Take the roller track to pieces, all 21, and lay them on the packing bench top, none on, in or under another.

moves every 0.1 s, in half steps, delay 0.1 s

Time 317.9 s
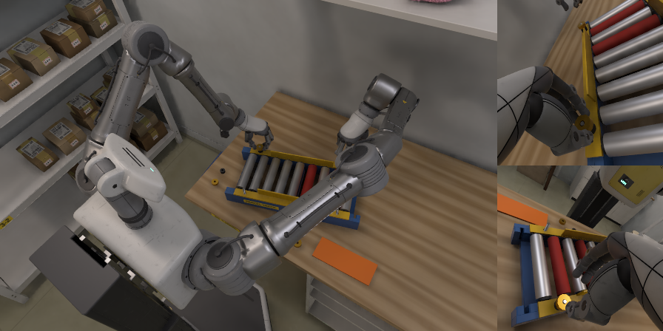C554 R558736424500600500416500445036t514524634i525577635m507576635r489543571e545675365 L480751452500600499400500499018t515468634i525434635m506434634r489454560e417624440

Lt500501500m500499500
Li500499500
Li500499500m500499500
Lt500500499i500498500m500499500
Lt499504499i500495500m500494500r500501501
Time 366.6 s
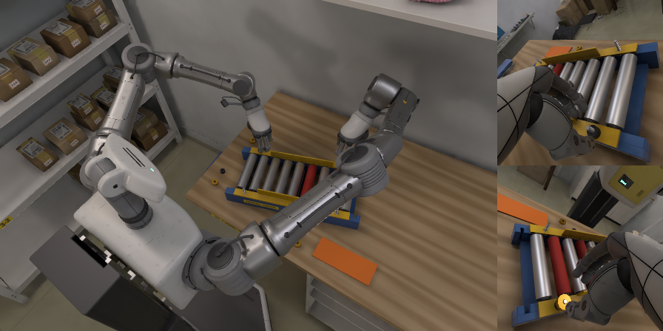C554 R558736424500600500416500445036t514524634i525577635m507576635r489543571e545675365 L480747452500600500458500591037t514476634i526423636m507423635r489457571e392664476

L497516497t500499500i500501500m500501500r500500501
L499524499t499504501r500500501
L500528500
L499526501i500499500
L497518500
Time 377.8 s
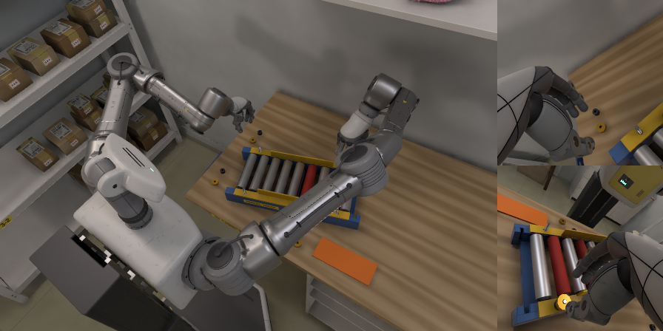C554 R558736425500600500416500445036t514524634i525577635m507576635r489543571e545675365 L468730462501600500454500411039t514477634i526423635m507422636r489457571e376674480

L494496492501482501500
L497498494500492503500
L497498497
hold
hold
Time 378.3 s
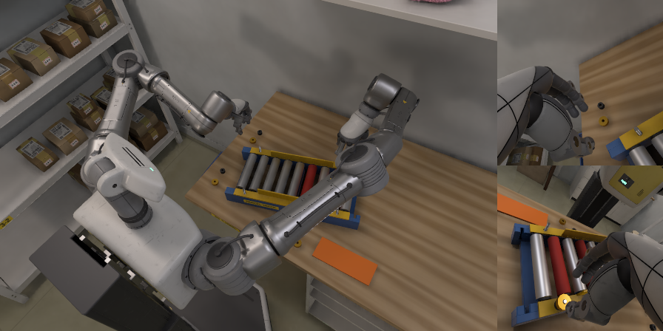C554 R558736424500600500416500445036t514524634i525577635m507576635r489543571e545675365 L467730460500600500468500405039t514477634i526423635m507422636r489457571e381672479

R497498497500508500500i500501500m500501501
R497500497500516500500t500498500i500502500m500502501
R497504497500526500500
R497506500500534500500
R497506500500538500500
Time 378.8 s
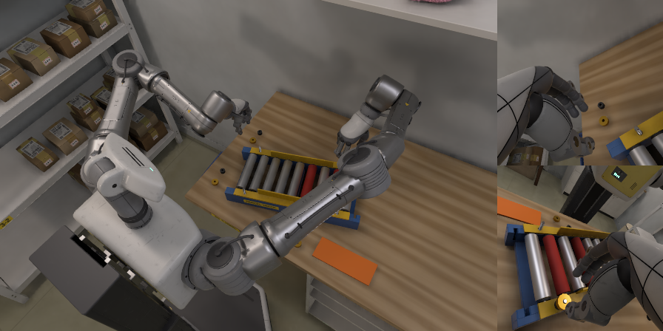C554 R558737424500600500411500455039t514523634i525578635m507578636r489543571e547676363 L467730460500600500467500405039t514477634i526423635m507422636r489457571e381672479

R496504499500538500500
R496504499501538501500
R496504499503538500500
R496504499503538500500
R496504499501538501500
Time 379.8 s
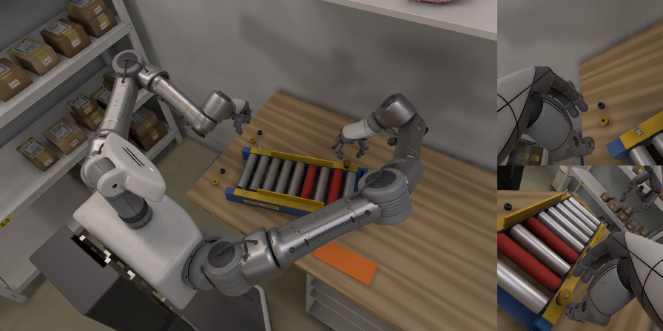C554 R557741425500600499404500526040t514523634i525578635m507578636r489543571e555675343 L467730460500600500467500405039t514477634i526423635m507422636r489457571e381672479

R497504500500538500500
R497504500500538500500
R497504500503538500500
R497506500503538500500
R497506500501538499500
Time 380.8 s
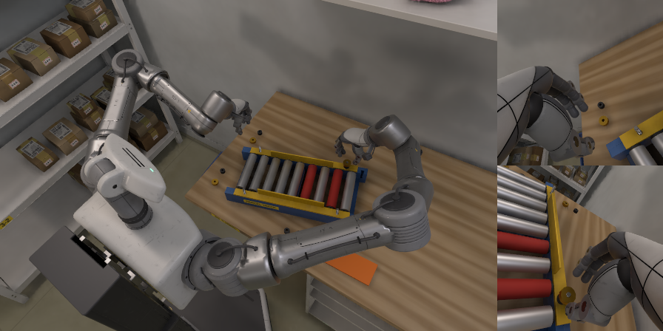C554 R556745426500600500437500578040t514523634i525578635m507578636r489543571e558671328 L467730460499600500467500405039t514477634i526423635m507422636r489457571e381671479

R497508500500502500500
R497502500
hold
hold
hold
hold
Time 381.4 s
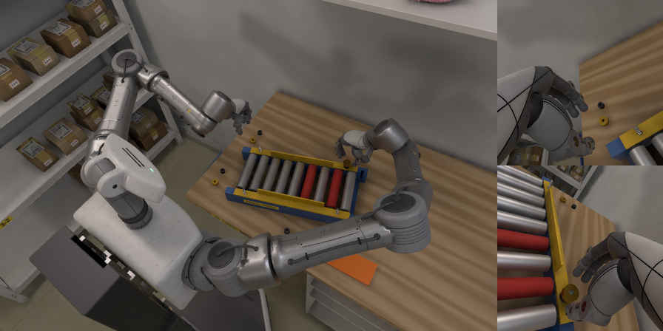C554 R556747426500600500439500580040t514523634i525578635m507578636r489543571e558671328 L467730460500600500467500405039t514477634i526423635m507422636r489457571e381671479

R497498500
hold
R497498500
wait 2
R499500499
R499504499
R497508500
R497512500
R497514500
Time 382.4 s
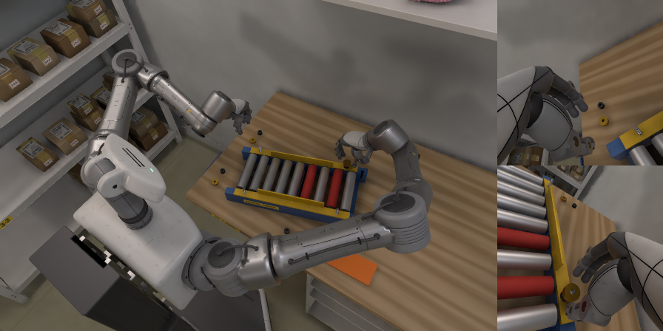C554 R556749426500600500439500580040t514523634i525578635m507578636r489543571e558673328 L467730460500600500467500405039t514477634i526423635m507422636r489457571e381671479

R497512500
R496508499
R497506497
R499502499
hold
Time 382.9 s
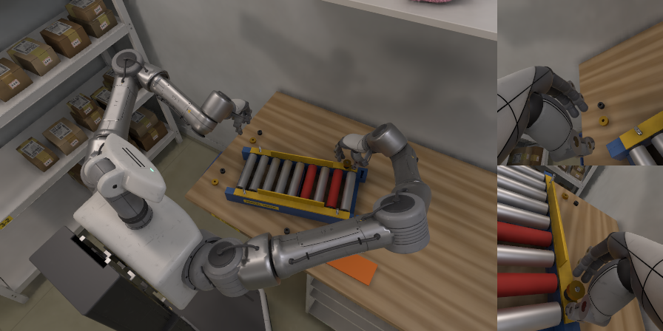C554 R556752426500600500439500580040t514523634i525578635m507578636r489543571e558674329 L467730460500600500467500405039t514477634i526423635m507422636r489457571e381671479

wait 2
Rt501504500i500496500m500495500
Rt501506500i500495500m500494500
Ri500495500m500494499
Rt501505500i500495500m500494499
Rt501504500i500495500m500494500
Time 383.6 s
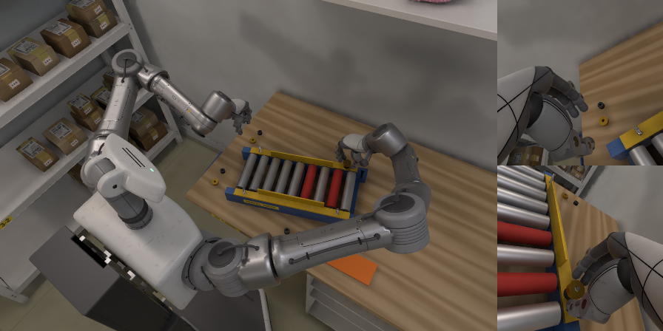C554 R557752426500600500439500580029t515528634i525574635m507572636r489543571e558674329 L467730460500600500467500405039t514477634i526423635m507422636r489457571e381671479

Rt501504500i500495500
Rt500499500i500495500m499500500
Rt500505498i500497499m499497498
Rt502518495i499493497m499491496r500500498
Rt502524493i498490497m500489496r500500497
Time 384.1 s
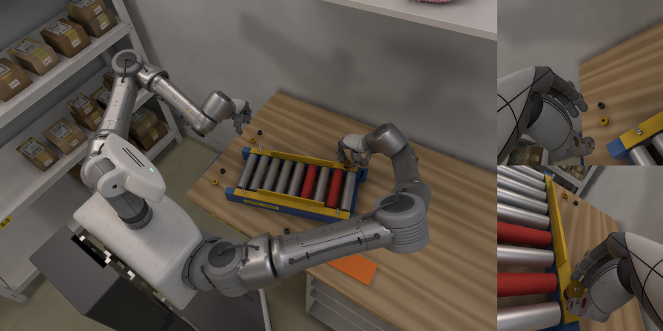C554 R556752427500600500439500580022t515530634i526568636m506567635r489543571e558674329 L467730460500600500467500405039t514477634i526423635m507422636r489457571e381671479

R496498499500490500500t502523493i498490497r500500497
R496496499500474500500t502521493i498489497r500500497
R497498500500454500500t502522493i498488496r500500497
R496498499500434500500t502525491i498486495m500489495r500500497
R496498499500422500500t503528490i498485495m499488495r500501497
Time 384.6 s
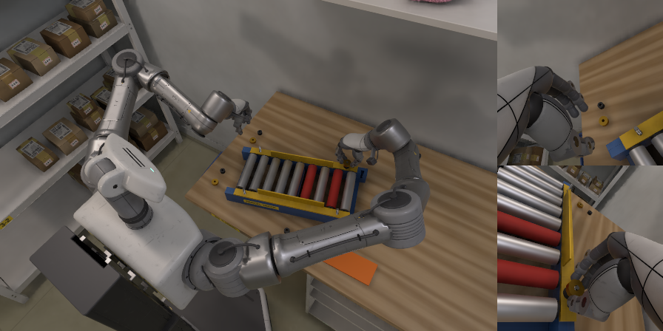C554 R557752427500600500422500563019t516532634i525569635m507566635r489543566e558677333 L467730460499600500467500405039t514477634i526423635m507422636r489457571e381671479

R496498499499418499500t503529488i498484494m499487494r500501497
R497498497499416499500t503529488r500501497
R497498497499416499500t502529489
R496498496499418499500t502528489r500501498
R496496496499418499500t502528489
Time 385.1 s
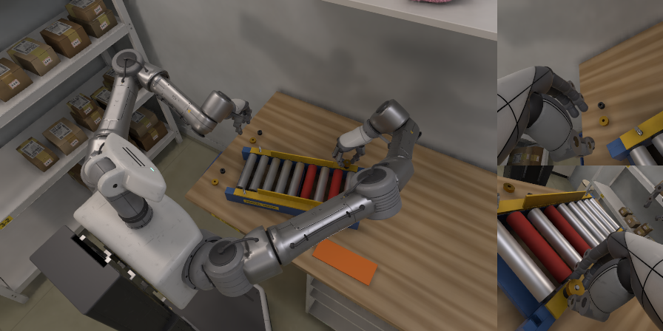C554 R556752427499600501401500485018t516533634i526569635m506565634r489545561e551684357 L467730460500600500467500405039t514477634i526423635m507422636r489457571e381671479

R498498496497418497500t502528489r500502499
R498498496498418496500t502529489
R498496496500418497500t502528489m500488495
R501498496499418499500t502528489i497483494
R501498496499418499500t502528489e466476542
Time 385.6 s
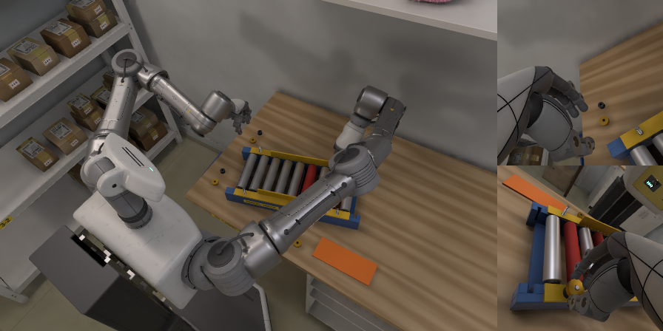C554 R556752427499600501433500426018t516533634i526569635m506565635r489547560e543684370 L467730460500600500467500405039t514477634i526423635m507422636r489457571e381671479

R500496497500416497500t502528489
R501496496500416497500t502528489
R503496497500418497500t502528489
R503496497501418499500t502528489
R503496497501418499500t502528489
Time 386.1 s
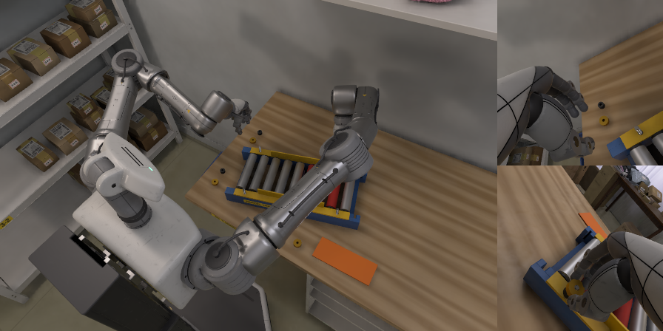C554 R556752427500600500503500400018t516533634i526569635m506565635r489547560e538674375 L467730460500600500467500405039t514477634i526423635m507422636r489457571e381671479

R503496497501418499500t502528489
R503496500500418500500t502528489
R503496500500418500500t501528489e499456477
R503496500503416500500t501528489
R503496500503416500500t501529489
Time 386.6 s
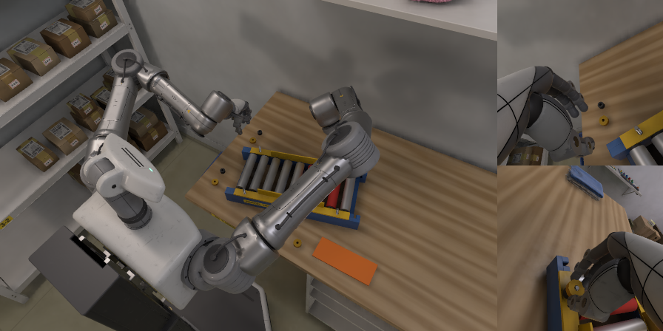C554 R556752426500600499576500435018t516532634i526568635m506565635r489547560e539659368 L467730460500600500467500405039t514477634i526423635m507422636r489457571e381672479

R501496501503418500500t501529489m500489495
R501496501503418500500t501529489
R500496503501418501500t501529488
R500498503501418501500t501530488e522480444
R500498503503416503500t501530488m501490495
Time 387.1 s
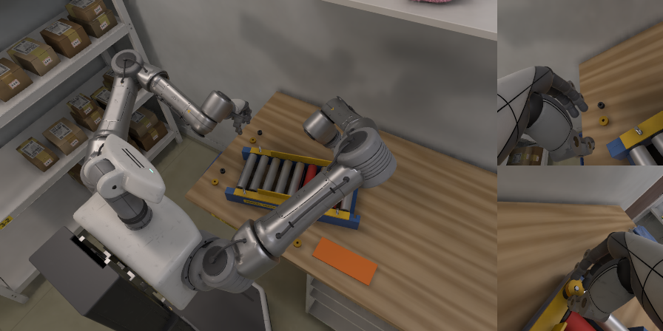C554 R556752426500600498600500497018t516532634i526568635m506564634r489547560e543653357 L467730460500600500467500405039t514477634i526423635m507422636r489457571e381672479

R497496503503416503500t501530489 L499500499
R497496503504416501500t501530489m500491496
R496498502504416501500t501530489i497485495e525506433
R494498503503418503500t501530489
R494496503503426503500t501530489
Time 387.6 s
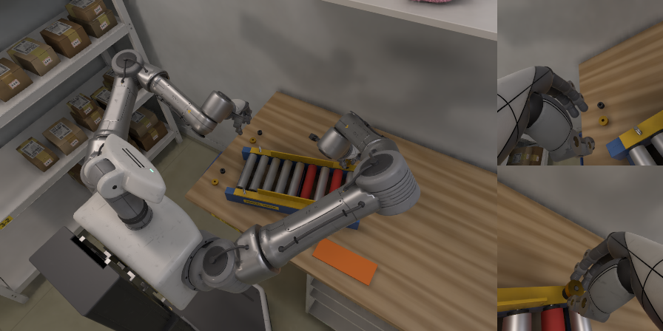C554 R557752426501600498569501572018t516532634i526568635m506564634r489547560e550652337 L467730460500600500467500405039t514477634i526423635m507422636r489457571e381672479

R494496503503442503500t501530489i497484494
R493498502503464503500t501530489
R493498502503484503500t501530489
Rt501530489
Rt501530488
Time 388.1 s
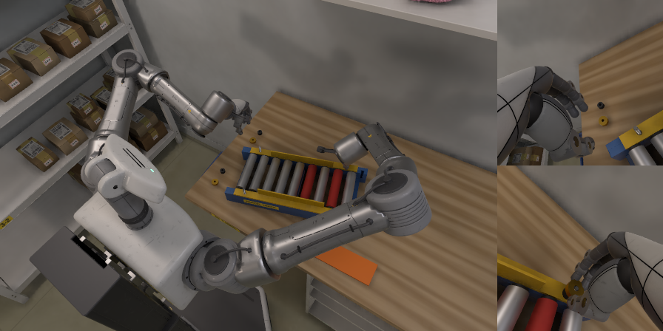C554 R557752426500600499545500589018t516532634i525568635m506564634r489547560e553654330 L467730460499600500467500405039t514477634i526423635m507422636r489457571e381672479

Rt501530488
Rt500516495i499492497m500495498
Rt500500501i500499500m500499500
R494498500500500500500t500499500i500501500m500501500
R494498500
Rt500500499i500501500m500501500
Ri500501500m500501500
Rt499497500i500505500m500505500
Rt499493500i500508500m501512500r500498505
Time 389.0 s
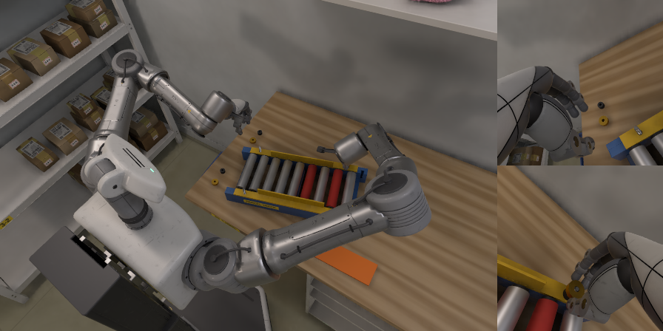C554 R557752426500600500545500589023t515529634i525570635m506566635r489547560e553655330 L467730460499600500467500405039t514477634i526423635m507422636r489457571e381672479

Rt499494500m501513500
Rt500497500i500503500m501506500r500499506
Rr500499506
Rt500501500r500499505
R496498499500510500500r500499503
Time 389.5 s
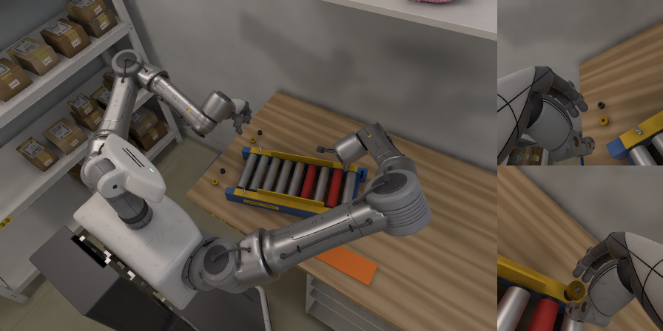C554 R556752426500600500545500589039t514523634i525578635m507578635r489544569e553655330 L467730460500600500467500405039t514477634i526423635m507422636r489457571e381672479

R496498499500528500500r500499502
R497498500500552500500
R497498500500576500500e476482566
R497496500499590499500
R497496500499594499500
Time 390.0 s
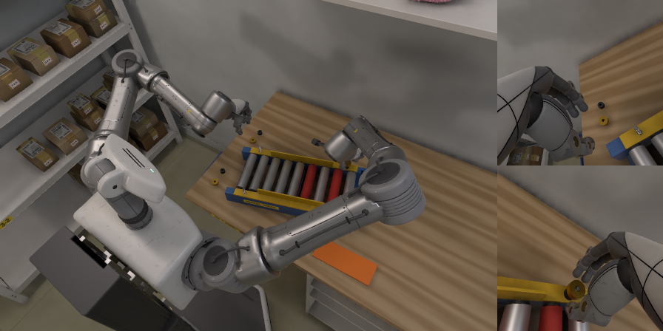C554 R556752426498600500578501562038t514524634i525578635m507578635r489543571e549651341 L467730460499600500467500405039t514477634i526423635m507422636r489457571e381671479

R497498500499594499500
R497498500497594497500e464510590
R497498500497596497500
R497498500499596499500
R497500497499594499500
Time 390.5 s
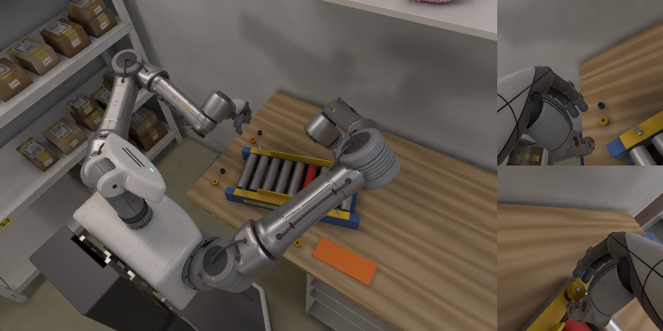C554 R556751426499600501599501490038t514524634i525578635m507578635r489543571e542652357 L467730460500600500467500405039t514477634i526423635m507422636r489457571e381671479

R497500497497594500500
R499500499497594500500
R499500499499594501500
R499500499500594500500
R499500499500594500500e488558536
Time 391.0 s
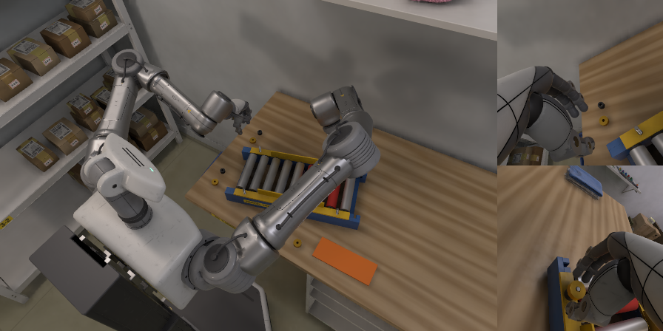C554 R556751427500600500549500413038t514524634i525578635m507578635r489543571e538666372 L467730460500600500467500405039t514477634i526423635m507422636r489457571e381671479

R497500497500594500500
R500500497500594500500
R500500497500594500500
R500500497501594501500
R498500496501594501500
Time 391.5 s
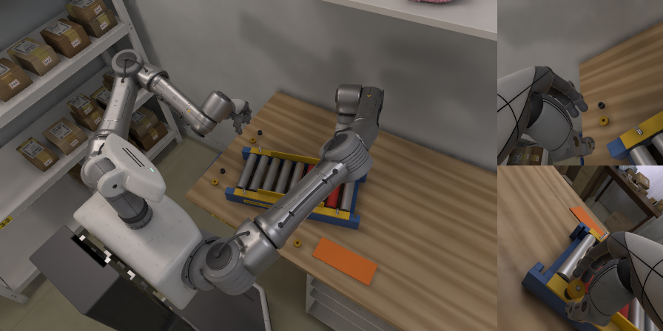C554 R556751427501600500466500406038t514524634i525578635m507578635r489543571e539680375 L467730460500600500467500405039t514477634i526423635m507422636r489457571e381671479

R500498494501594501500
R498498496501594501500
R498498496501594501500
R498500496501594501500e540502434
R500498497503594500500
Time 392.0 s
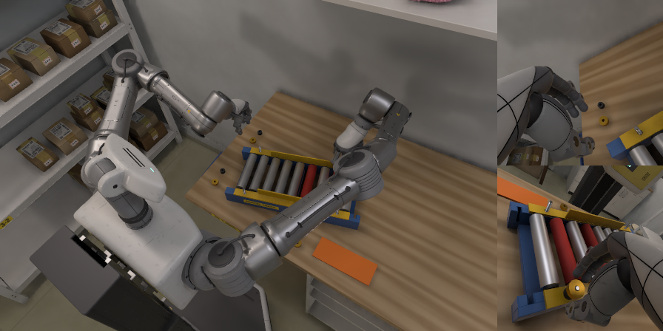C554 R556752427501600499410500456038t514524634i525578635m507578635r489543571e546685365 L467730460500600500467500405039t514477634i526423635m507422636r489457571e381672479

R499498499503594500500
R496498499504596501500m499501501
R497498497504596501500
R498496496504594501500
R497496497504584501500
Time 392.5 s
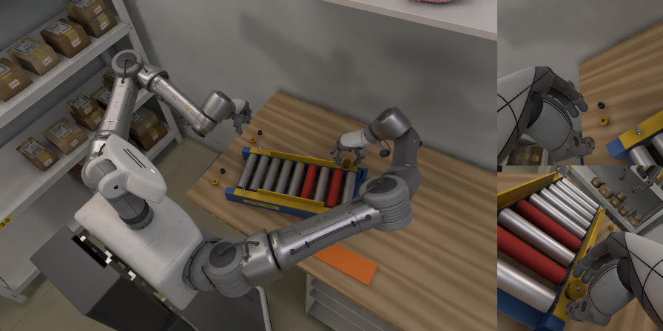C554 R556752426501600499412501547038t514524634i525578635m507578635r489543571e557678337 L467730460500600500467500405039t514477634i526423635m507422636r489457571e381672479

R496496499503566500500
R497496500503542500500
R497498500503518500500
hold
hold
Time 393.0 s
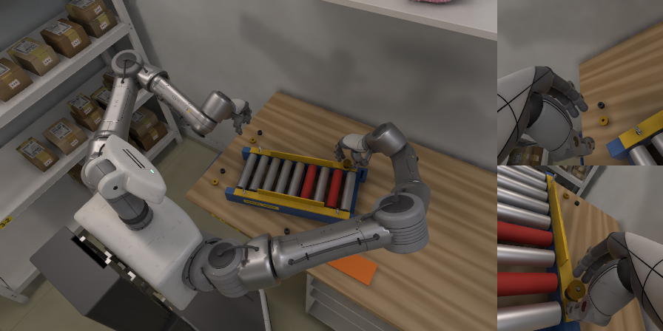C554 R556752426500600499439501579038t514524634i525578635m506577635r489543571e558674329 L467730460500600500467500405039t514477634i526423635m507422636r489457571e381672479

hold
Rt500503500i500497500m500496500
Rt501504500i500495500m500495500
Rt501504500m500495500
Rt501504500i500495500m500495500
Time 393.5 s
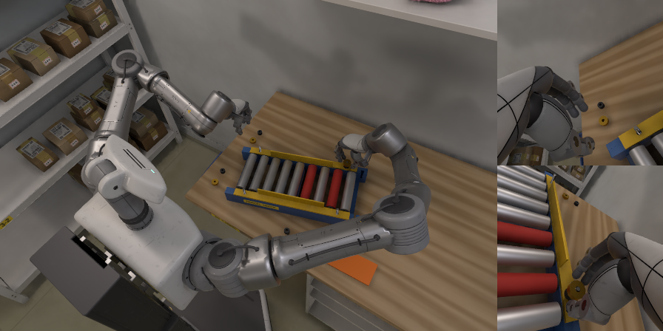C554 R556752426500600500439500579029t515527634i525573635m506573635r489543571e558675328 L467730460500600500467500405039t514477634i526423635m507422636r489457571e381672479

Ri500495500m500495500
Rt501503500i500495500m500495500
Rt500499500i500495500m500495500
Rt500505499i500498499m500497499
Rt502517495i499493497m500493496r500501497
Rt503529490i498488495m500488493r500500497
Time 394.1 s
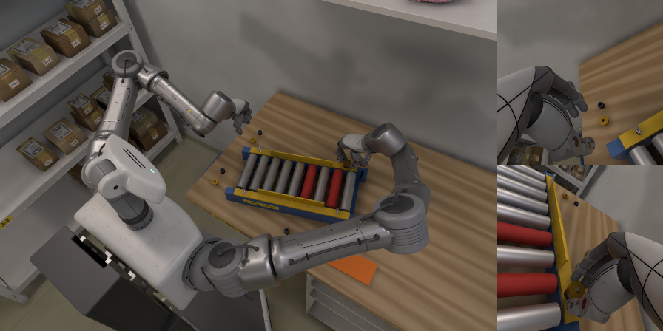C554 R556752427500600500439500579022t515529634i526568635m507567636r489543571e558675328 L467730460500600500467500405039t514477634i526423635m507422636r489457571e381672479

R499496499500492500500t503530489i498486495m499487493r500500497
R497496497500476500500t503529489m499486494r500500497
R497496497500454500500t503528489r500500497
R497496500500434500500t502528490r500500497
R497496500500422500500t502527490r500501497e483524585
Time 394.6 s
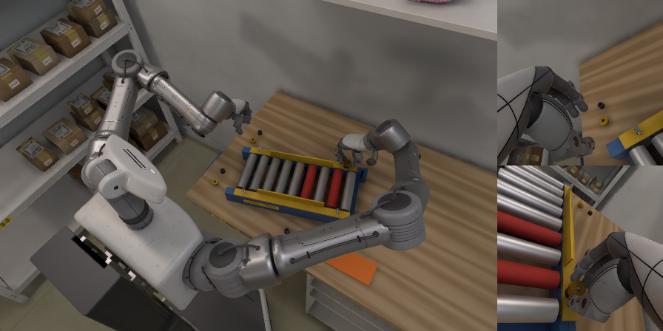C554 R556752426500600500422500562018t516533633i526568635m506567635r489544566e558677332 L467730460499600500467500405039t514477634i526423635m507422636r489457571e381672479

R497496500499418499500t502527490r500501497
R497496500499416499500t502527489i497486495r500501497
R496496499499416499500t502527489
R496496499499418499500t502527490r500501498
R496494499497418497500t502527490
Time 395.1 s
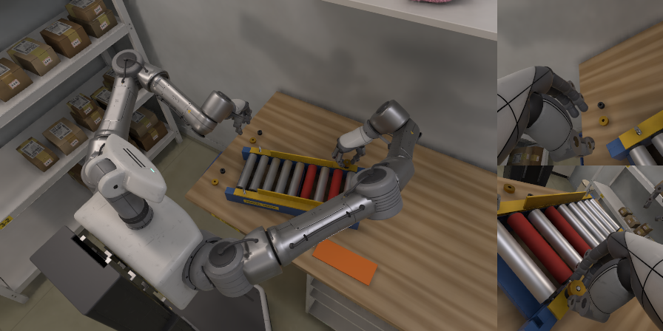C554 R556752426499600501400499492019t516533633i525568635m506567635r489545561e553683353 L467730460499600500467500405039t514477634i526423635m507422636r489457571e381672479

R496494499498416496500t502527490r500502499
R497496500500416497500t502527489
R497496500499416499500t502527489
R497496500497416497500t502527490
R497496500498416496500t502527490i498485495
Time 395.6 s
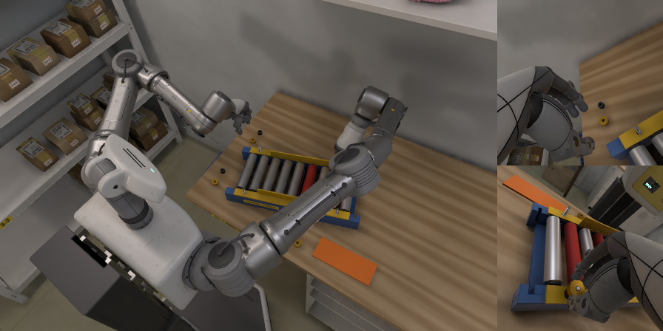C554 R556752426499600501433500426018t516533633i525568635m506567635r489547560e543684370 L467730460499600500467500405039t514477634i526423635m507422636r489457571e381672479

R499496499500418497500t502527490
R499496499500418497500t501527490e478460520
R499496499500416497500t501527490
R499496499500416497500t501527490
R499496499501416499500t501527490
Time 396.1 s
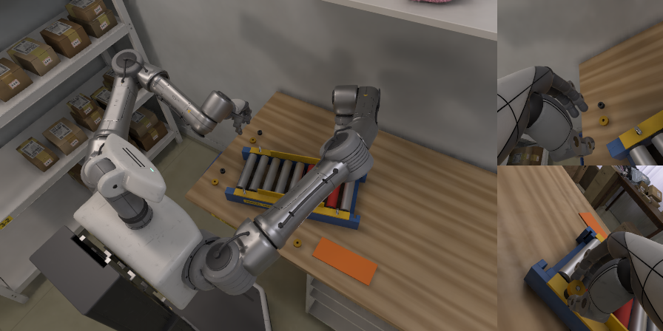C554 R556752426499600500502500400018t516533633i526568635m506567635r489547560e538674375 L467730460500600500467500405039t514477634i526423635m507422636r489457571e381671479

R500496500501416499500t501527490
R500496500501416499500t501527490
R500496500501416499500t501527490m500485493
R500496500501418499500t501527490
R500494500500418500500t501527489e508460469
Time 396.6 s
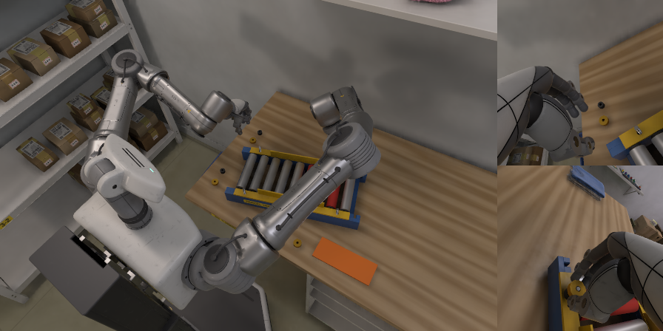C554 R556752426500600500576500435019t516532633i526567635m506567635r489547560e539660367 L467730460500600500467500405039t514477634i526423635m507422636r489457571e381672479

R500496500500418500500t501528489
R500496500501418499500t501528489i498486495
R500494500503418500500t501528490
R500496500501418501500t501528490
R500496500500418500500t501528490
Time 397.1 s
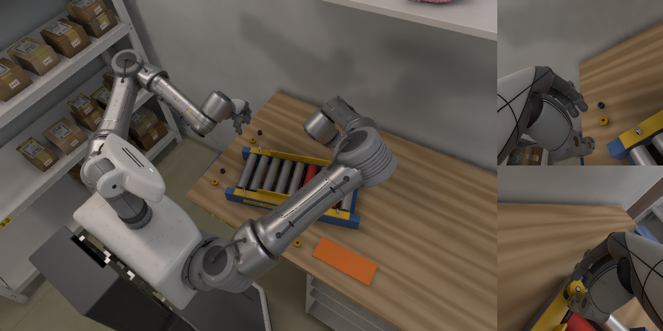C554 R556751426500600500600500498018t516532634i526567635m506567635r489547560e543653357 L467730460500600500467500405039t514477634i526423635m507422636r489457571e381671479

R499496499501418499500t501528490i497487496m500486494e525492436
R497496500501418501500t501529489
R497496500501418501500t501529489
R499496499501418501500t501529489
R499496499501426501500t501529489e520516447
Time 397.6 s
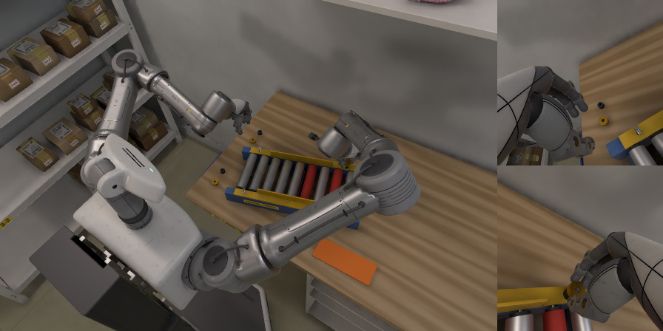C554 R556751426500600499569501573019t515532634i525567635m507566635r489547560e550652336 L467730460500600500467500405039t514477634i526423635m507422636r489457571e381671479

R499498499501442501500t501529489i498487495
R497498500501464501500t501529489
R499498499501484501500t501529489
Rt501529489m499487494
Rt501529489
